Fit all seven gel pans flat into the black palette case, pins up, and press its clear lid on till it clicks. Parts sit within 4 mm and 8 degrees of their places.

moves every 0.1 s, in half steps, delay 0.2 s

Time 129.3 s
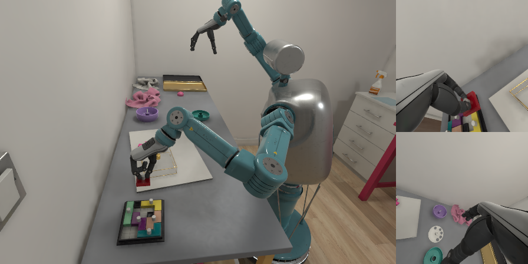C530 R509544525500600500409500541096t515488623i521606624m504606625e576537555 L464619381494600495592507539001t515465625i516442626m507456569e551595362

L488502398498508501500
L489508409
L493512429498502501500
L496528456498502501500
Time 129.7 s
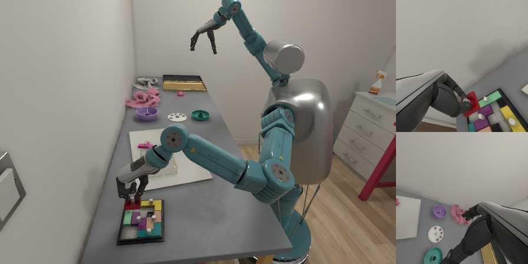C530 R509544525500600500409500541096t515488623i521606624m504606625e576537555 L461619358493600495594508533001t515465624i516442626m507456569e555598361

L497550482
L498558497498500501500e512520499
L500548500
L500528500
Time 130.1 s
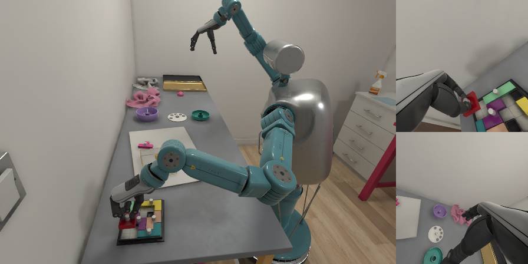C530 R509544525500600500409500541096t515488623i521606624m504606625e576537555 L461627350493600494594508532001t515465624i516442626m507456569e557598360

L500512500
hold
hold
hold
